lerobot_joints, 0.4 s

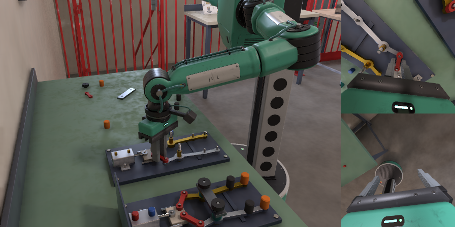R joints 94 64 -67 120 -74 112 -116, 456 -321 1143, -1 0 -100, -9 -100 0, 110. L joints 74 88 -86 85 90 -78 -44, 463 694 897, 0 0 -100, 65 76 0, 18. Torso joints 630. Base. Camera 471 1393 1397, -5 -88 -47, -100 6 0
{"right_j1.pos": 94.0, "right_j2.pos": 64.5, "right_j3.pos": -67.3, "right_j4.pos": 119.6, "right_j5.pos": -74.5, "right_j6.pos": 111.8, "right_j7.pos": -116.3, "right_grip.pos": 100, "left_j1.pos": 73.9, "left_j2.pos": 88.5, "left_j3.pos": -85.8, "left_j4.pos": 84.9, "left_j5.pos": 90.5, "left_j6.pos": -78.0, "left_j7.pos": -44.4, "left_grip.pos": 16, "t1.pos": 629.9, "forward.pos": 0.0, "left.pos": 0.0, "turn_left.pos": 0.0}

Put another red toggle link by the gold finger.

{"right_j1.pos": 93.9, "right_j2.pos": 64.5, "right_j3.pos": -67.3, "right_j4.pos": 119.5, "right_j5.pos": -74.5, "right_j6.pos": 111.7, "right_j7.pos": -116.4, "right_grip.pos": 100, "left_j1.pos": 76.8, "left_j2.pos": 87.7, "left_j3.pos": -81.7, "left_j4.pos": 87.9, "left_j5.pos": 89.6, "left_j6.pos": -85.1, "left_j7.pos": -41.6, "left_grip.pos": 30, "t1.pos": 629.9, "forward.pos": 0.0, "left.pos": 0.0, "turn_left.pos": 0.0}
